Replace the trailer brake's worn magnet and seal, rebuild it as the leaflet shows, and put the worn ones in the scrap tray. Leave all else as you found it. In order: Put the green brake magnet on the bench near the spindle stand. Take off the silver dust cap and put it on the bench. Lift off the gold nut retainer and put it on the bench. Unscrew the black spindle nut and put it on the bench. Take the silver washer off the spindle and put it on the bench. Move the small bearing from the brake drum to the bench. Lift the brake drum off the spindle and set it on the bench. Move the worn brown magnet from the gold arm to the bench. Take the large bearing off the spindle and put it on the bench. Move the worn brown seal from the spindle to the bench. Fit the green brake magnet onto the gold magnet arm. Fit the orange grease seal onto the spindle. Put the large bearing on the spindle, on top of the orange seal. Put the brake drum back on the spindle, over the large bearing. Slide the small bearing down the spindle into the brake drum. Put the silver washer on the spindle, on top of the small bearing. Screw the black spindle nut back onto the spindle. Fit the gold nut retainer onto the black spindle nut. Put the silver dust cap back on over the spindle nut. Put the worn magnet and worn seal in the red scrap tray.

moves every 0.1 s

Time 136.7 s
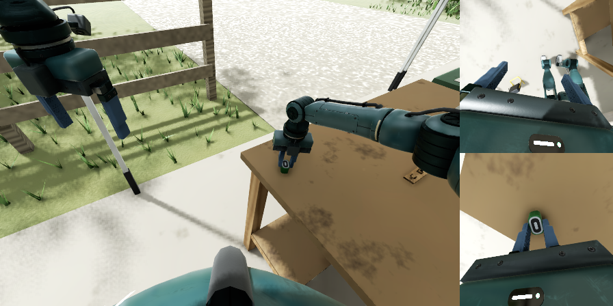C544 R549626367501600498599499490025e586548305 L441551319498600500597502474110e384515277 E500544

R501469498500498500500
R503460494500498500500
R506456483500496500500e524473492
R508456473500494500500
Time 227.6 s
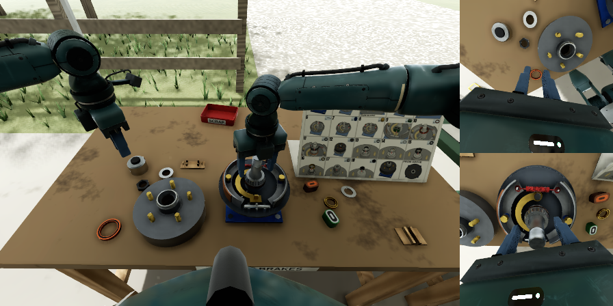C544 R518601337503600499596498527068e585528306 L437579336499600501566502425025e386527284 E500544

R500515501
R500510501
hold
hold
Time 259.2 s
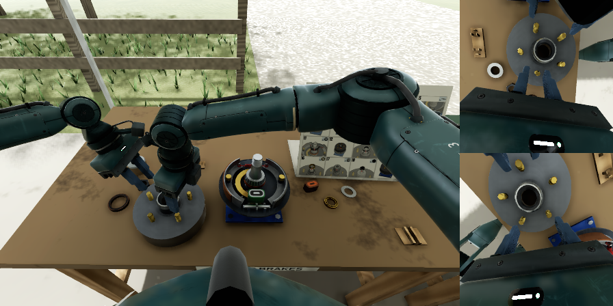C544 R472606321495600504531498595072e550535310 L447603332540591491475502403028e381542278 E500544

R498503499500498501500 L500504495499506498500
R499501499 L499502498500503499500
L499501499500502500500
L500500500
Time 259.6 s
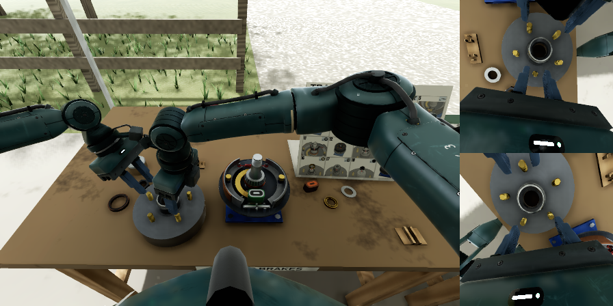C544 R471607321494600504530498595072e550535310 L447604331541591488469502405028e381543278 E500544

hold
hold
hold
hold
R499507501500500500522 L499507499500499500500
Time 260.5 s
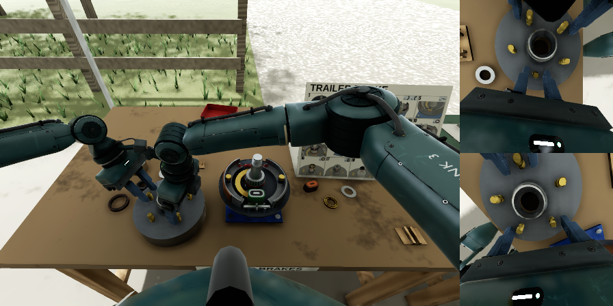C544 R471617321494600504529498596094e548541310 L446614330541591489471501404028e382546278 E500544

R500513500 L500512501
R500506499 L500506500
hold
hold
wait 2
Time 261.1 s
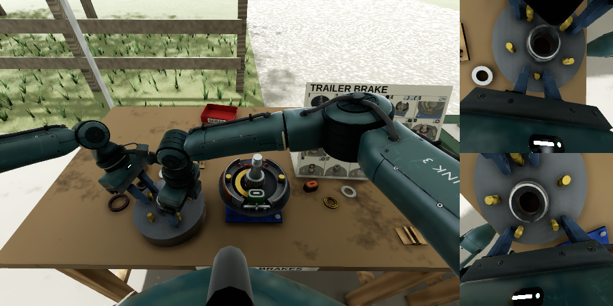C544 R471619321494600504529498596094e548543310 L446616330541591489471502404028e382547279 E500544

R500499501500500500473 L501500500501501500472
hold
R500500500 L500500500500501500500
L500500500
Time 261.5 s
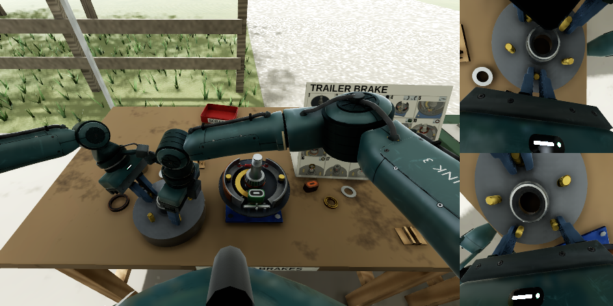C544 R471619321494600504529498596079e548543310 L446616330541591489469502405012e382547279 E500544

hold
R500499501 L500499501
R500495501 L500495501
R500490501 L500490500500499500500
R500480500e501484501 L500480500
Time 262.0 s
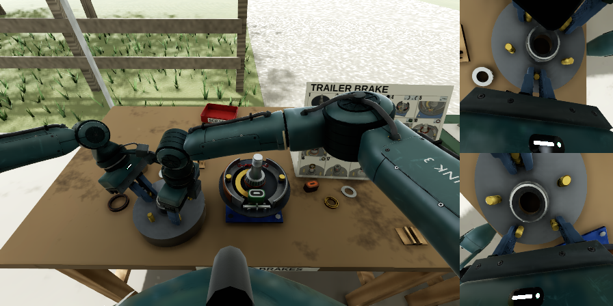C544 R471618320494600504528498596079e548542309 L447616330540591489470502405012e382547278 E500544

R500468500e502478502 L501469500
R504454500 L503454502e498484500
R509448500 L507448503500499499500e499481501
R516444502 L514446505e503481506
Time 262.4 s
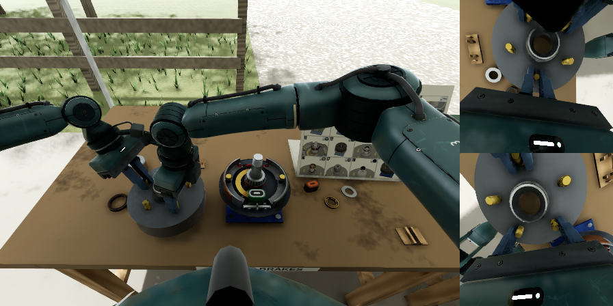C544 R472603321494600504529498596079e551532310 L448600331540591489470501405012e382542278 E500544

R522445501 L520449505e508485512
R527445504e516481500 L526449507e513483517
R532448505e533480496 L530451508e517481521
R538454506e538479494 L535456508e522482524
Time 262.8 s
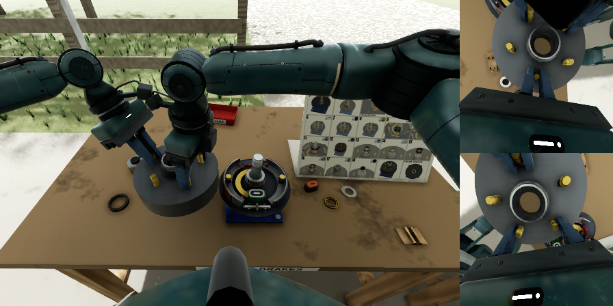C544 R483582323494600504530498596079e563522309 L459580333541590488471501404012e387534285 E500544

R542458507e539480492 L538460510e526483525
R547466508e542486490 L542468511e530485526
R551473510e544491488 L545474512e536487526
R556479511e545495485 L551482512e540489527
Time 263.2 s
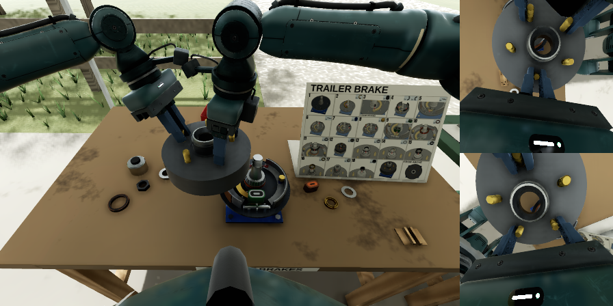C544 R502569327493600504529498596079e580517305 L478567337541590488470501404012e400529296 E500544

R558483511e545498483 L554488512e544491525
R555487510e541500482 L551491512e544492521
R549492509e535503482 L543495511e540495517
R533507505e524508488 L528508507e527502511
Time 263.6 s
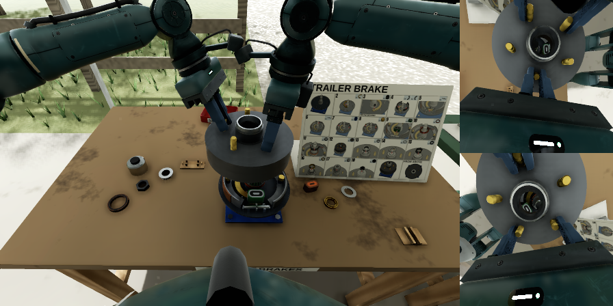C544 R524566332493600504528498596079e597518298 L500564342541590488470501404012e418526306 E500544

R517522501e513512495 L513522504e513510506
R506531499e506514499 L502531502e502514503
R503531498e503514501 L497531501e499514501
R502530497e501513502 L497528501e499514500
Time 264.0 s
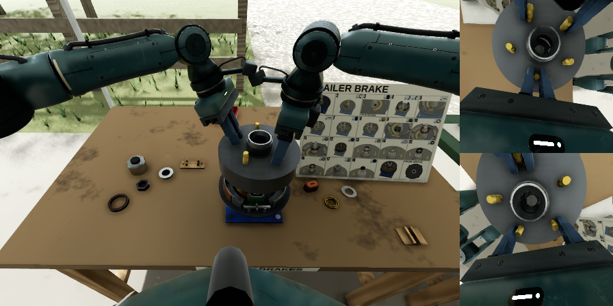C544 R529577333493600504529498596079e602525296 L504576342541590488470501405012e421531307 E500544

R502528498e500512502 L497525501e500513500
R502521499e500508501 L498518502e499509501
R502513499e500507501 L498511501e499506501
R502509499e498505502 L498507501e499504501
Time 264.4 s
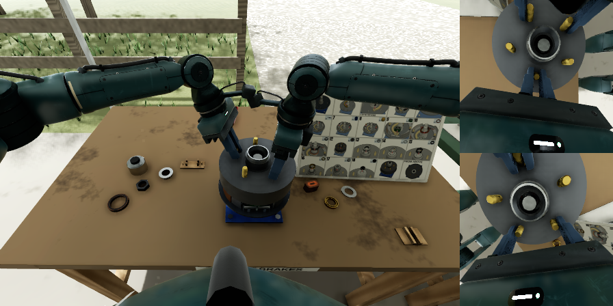C544 R529590333493600504529498596079e602529297 L505588342541591488470501405012e421537307 E500544

R501508499e498503502 L498507500e499504501
R500507500e497503502 L498506500e500504500
R500505500e497502502 L498505499e499504500
R500501499e498500501 L498501499e498502499
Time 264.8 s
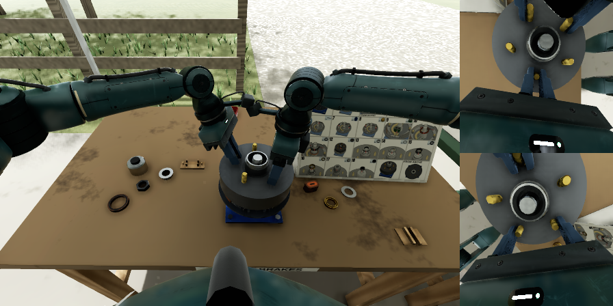C544 R529595333493600504528498596079e601532298 L504593342541591489471501404012e421539307 E500544

Re500499500
hold
hold
hold
R501500500 L499500499
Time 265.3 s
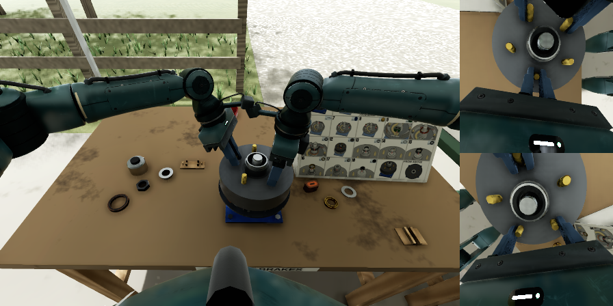C544 R529596333493600504528498596079e601532298 L504594342541591489471501404012e421539307 E500544

R501505500 L500504499
R501506500 L500506498
R501504499 L500504499
R500502499 L499503499
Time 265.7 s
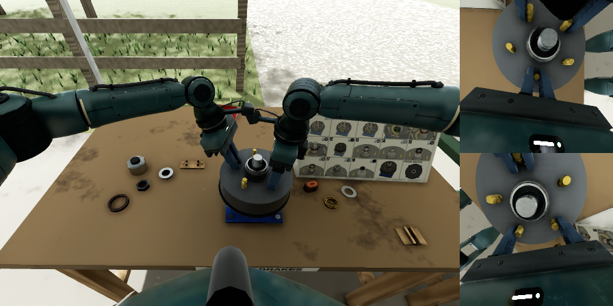C544 R529600332493600504528498596079e601534298 L505598342541591489471501404012e422542307 E500544

R500502500 L498502499
hold
hold
hold
R500503500500501499514 L500503499500501500540
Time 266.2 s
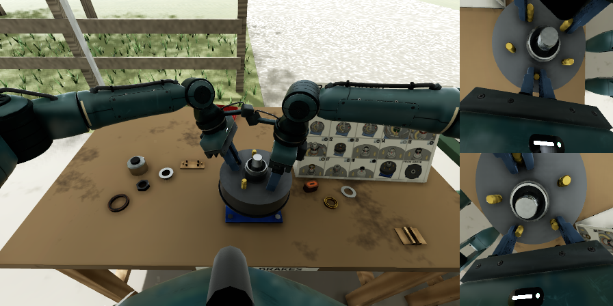C544 R529600333493600504528498596079e601535298 L505598342541591489471502404012e422542307 E500544

R500503500500501499513 L500503499501502500540
R500503500 L500503499501502500540
R500502499 L500501500500501500532
R500495499 L500495500499499500500
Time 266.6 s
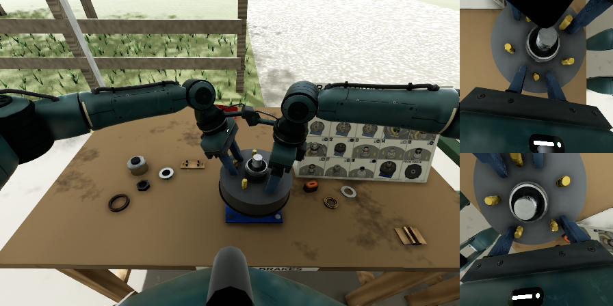C544 R529601333494600504529498596092e601535298 L505599342541591489469503405044e422543308 E500544

R500485499e501490499 L500486500e500490501
R501471499e502483498 L500472500499499500500e498483501
R504462500500502500500e503481496 L499464500500498500500e496480501
R517469503500509500500 L491471503501493502500
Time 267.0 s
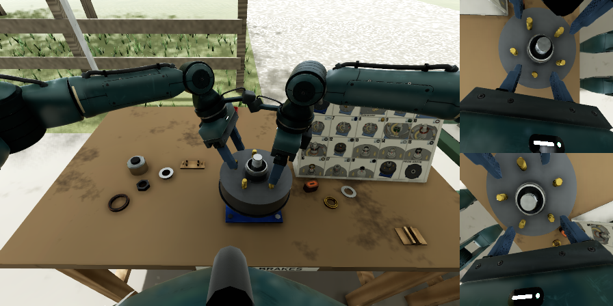C544 R530590333494600504530498595092e602529298 L505588343541591490471502404058e421536308 E500544

R531484505499515499500 L483484506501487504500
R539495506499518498500 L480497508500483505500
R541499505499518498500 L479505508500482504500
R542501505499518499500 L478509508500482504500
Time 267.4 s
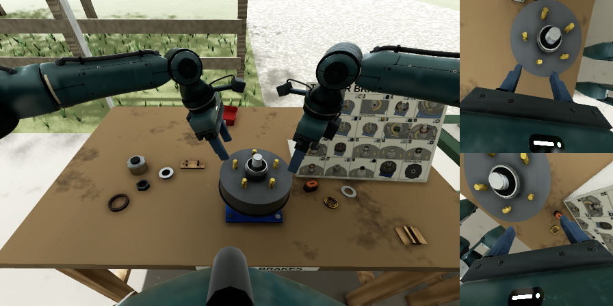C544 R545585336497600505552498585092e610527291 L496585345537593499494502400058e415532306 E500544

R543501505499519499500e519498481 L477510508500483505500
R542501506499519498500 L477511508500483505500
R541500507499518498500 L477512508499482505500
R541500506498518499500 L477513508499483505500e494496497
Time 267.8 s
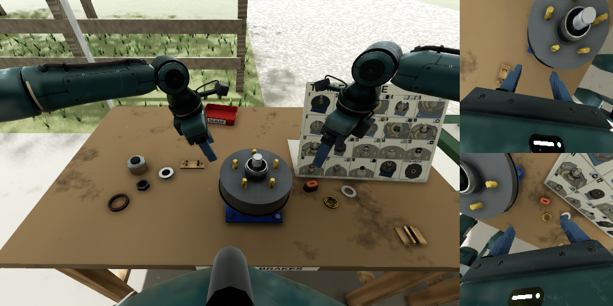C544 R563586338500600503574498568092e618527283 L486590348529595508520502402058e410531303 E500544

R542500506498518499500 L476514509499483505500
R541500505499518499500 L477514508498482505500
R539500505499518499500 L477515508498482504500
R538499504499517499500 L477515508498483504500
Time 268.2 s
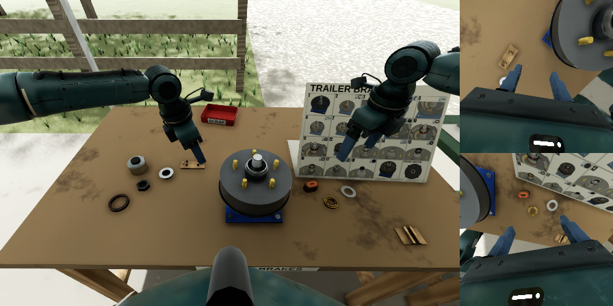C544 R581586341501600501589498545092e623529276 L476596351520597512545502411058e408532302 E500544

R535499502499516499500 L478515507497483504500
R525499501499512499500 L478516506497483504500
R516499501499507499500 L478516506497482504500e498502499
R507500501 L477516506497482504500e500500500
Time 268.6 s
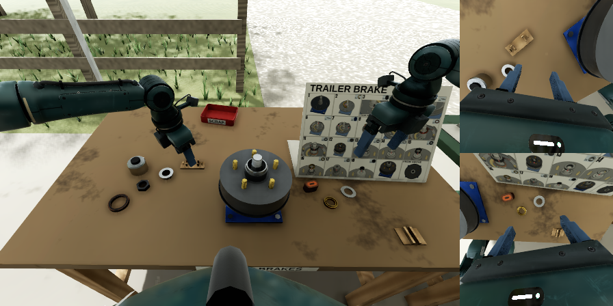C544 R592586342502600499596498528092e625530273 L467603353511599511567501426058e406534301 E500544

R502500500500501500500 L478515507497483504500
L479514507496483503500
L480514507496483503500
R500500500 L479515507496483503500
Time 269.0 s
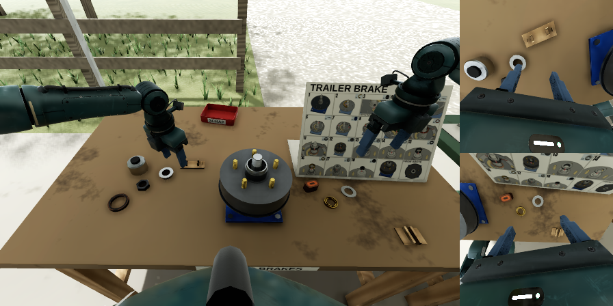C544 R593585342502600499596498527092e625530273 L458609356503600508584501446058e407535302 E500544

L479514506496483502500
L480514504496483502500
L481512504497485502500
L487509503498490501500
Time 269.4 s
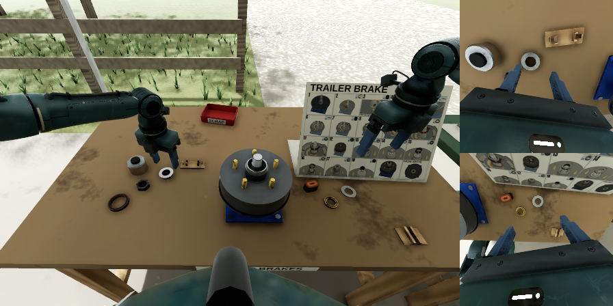C544 R593585342502600499596498527092e625530273 L450615357499600502595502468058e407538302 E500544

L492505502498494501500
L497503501499497500500
L499502501500499500500
L499501500
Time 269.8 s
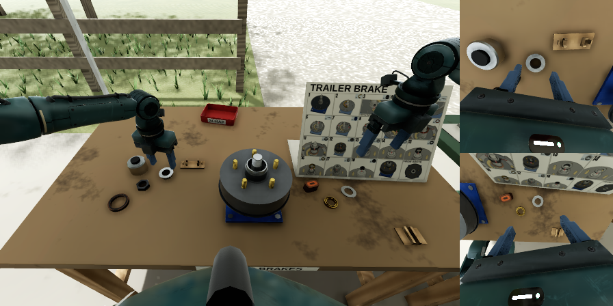C544 R593585342502600499596498527092e625530273 L448616358499600500596502473058e407539302 E500544

hold
hold
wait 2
L500506501
L500513501
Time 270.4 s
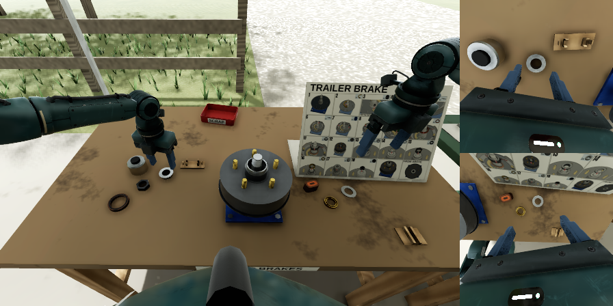C544 R593585342502600499596498527092e625530273 L448617358498600501596502473058e408540302 E500544

L500519501
L499520502e506509503
Re500496500 L499517501e505505502
L500510501
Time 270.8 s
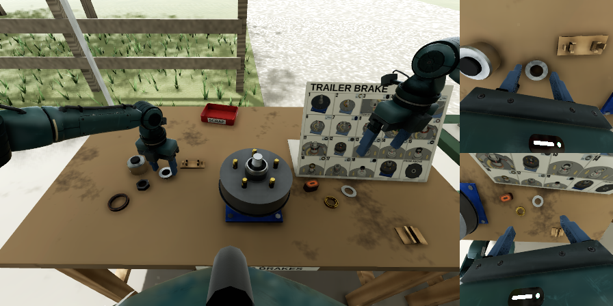C544 R593585342502600499596498527092e625529273 L447625358498600500596502473058e410543303 E500544

L500504500
R500501500
hold
L500500500
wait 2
